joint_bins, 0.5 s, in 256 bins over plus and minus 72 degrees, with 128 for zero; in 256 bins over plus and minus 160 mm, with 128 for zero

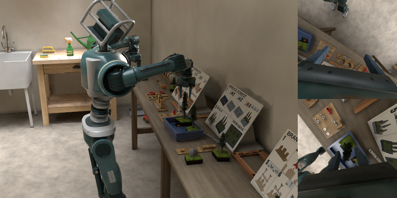R joints 102 4 -112 70 -69 67 -6, 523 44 215, 5 14 -99, 92 -39 -1, 44. L joints 111 90 -88 138 -73 105 -113, 269 329 314, 0 0 -100, -29 96 0, 110. Torso joints 506. Base. Camera -241 -1736 877, 27 90 -34, 96 -28 0

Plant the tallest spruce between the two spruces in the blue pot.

138 141 133 129 134 142 110 105 128 128 128 128 127 128 128 255 129 128 128 128
